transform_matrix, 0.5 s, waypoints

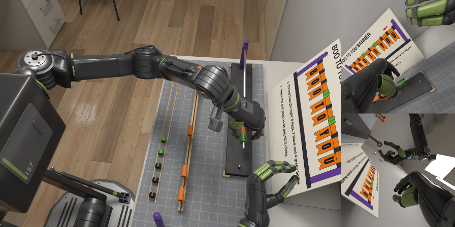R 734 7 238, 83 55 12, -56 79 27, 6, tips 15 36 124, 21 58 125, 4 58 125, -13 58 122, -28 60 109. L 647 152 150, 0 0 -100, -100 -1 0, 15, tips 15 -26 124, 15 -68 125, 6 -43 74, -10 -40 66, -21 -39 59. Base. Camera 561 -283 844, -16 57 -81, 98 17 -7
right matrix: -0.056 -0.558 0.828 0.734 0.285 0.786 0.548 0.007 -0.957 0.267 0.116 0.238; gripper: 0.006; thumb: 0.015 0.036 0.124; index: 0.021 0.058 0.125; middle: 0.004 0.058 0.125; ring: -0.013 0.058 0.122; little: -0.028 0.060 0.109
left matrix: 0.007 -1.000 0.001 0.647 -1.000 -0.007 -0.001 0.152 0.001 -0.001 -1.000 0.150; gripper: 0.015; thumb: 0.015 -0.026 0.124; index: 0.015 -0.068 0.125; middle: 0.006 -0.043 0.074; ring: -0.010 -0.040 0.066; little: -0.021 -0.039 0.059
base: 0.000 0.000 0.000

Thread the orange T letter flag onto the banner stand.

right matrix: -0.056 -0.557 0.828 0.734 0.285 0.786 0.548 0.007 -0.957 0.266 0.115 0.238; gripper: 0.007; index: 0.021 0.057 0.126; little: -0.027 0.060 0.109
left matrix: 0.007 -1.000 0.001 0.625 -1.000 -0.007 -0.001 0.196 0.001 -0.001 -1.000 0.172; middle: 0.006 -0.043 0.075
